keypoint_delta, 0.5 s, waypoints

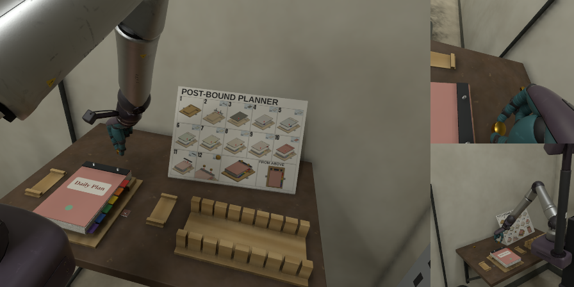R -256 475 686, 0 100 0, -63 0 78, 7, tips 15 32 124, 16 63 125, 6 45 63, -10 42 56, -22 42 51. Base. Camera 592, 4 53 84, 100 -7 0

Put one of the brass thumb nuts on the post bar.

R502506465496499505501499491t501512496i502488496m500500500r500500500l500500500 B500500500
